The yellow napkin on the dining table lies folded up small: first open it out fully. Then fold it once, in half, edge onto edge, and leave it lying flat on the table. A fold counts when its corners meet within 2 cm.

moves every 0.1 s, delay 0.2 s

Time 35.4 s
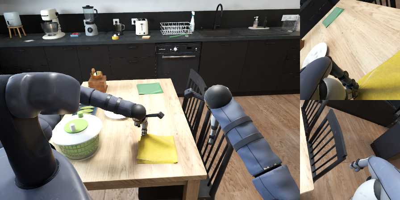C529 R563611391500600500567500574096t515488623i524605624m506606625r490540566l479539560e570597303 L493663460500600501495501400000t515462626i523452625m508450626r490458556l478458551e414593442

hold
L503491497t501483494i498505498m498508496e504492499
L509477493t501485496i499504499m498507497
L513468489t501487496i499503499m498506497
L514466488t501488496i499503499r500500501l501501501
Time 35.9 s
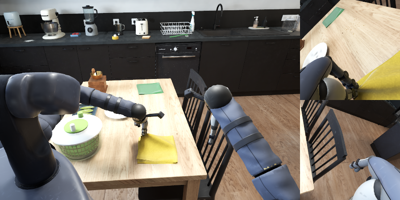C529 R563611391500600500567500574096t515488623i524605624m506606625r490540566l479539560e570597303 L493663460499600501495501400000t515462626i523452625m508450626r490457556l478458551e414592441

L514465489t501489497i499503499m499506497r500501502
L514466489t501490497l501501502e513481495
L510475492m499505497r500501502l500501502e509486496
L504488496t500490497i499502499r500501502l500501502
L500498499t500491497r500501502l500500502
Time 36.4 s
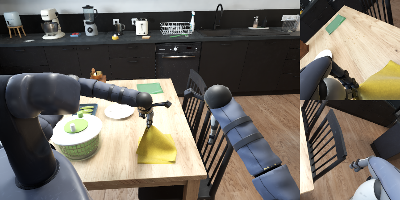C529 R563611391500600500567500574096t515488623i524605624m506606625r490540566l479539560e570597303 L501644454500600501495501400000t515462626i524451625m507450627r490458558l479459552e420583440

Lm499505498r500500502l501500502
Lt501491498
Lr500500501
hold
Lr500500501
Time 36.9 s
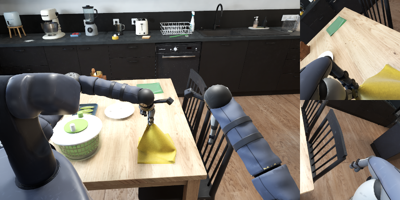C529 R563611391500600500567500574096t515488623i524605624m506606625r490540566l479539560e570597303 L502641453500600501495501400000t514463626i523452625m507451626r490459561l479460555e421582439

hold
hold
L492514506
L485529512
L482538514l500500501
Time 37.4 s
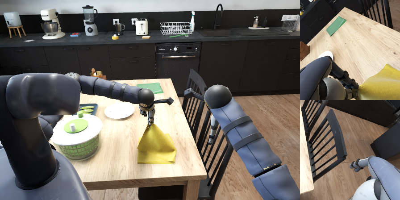C529 R563611391500600500567500574096t515488623i524605624m506606625r490540566l479539560e570597303 L502641453500600501495501400000t515462626i523452625m507450627r490459562l479460556e421582439

L484538513e487516504
L488537510e493514502
L491534508
L493530505
L495523504
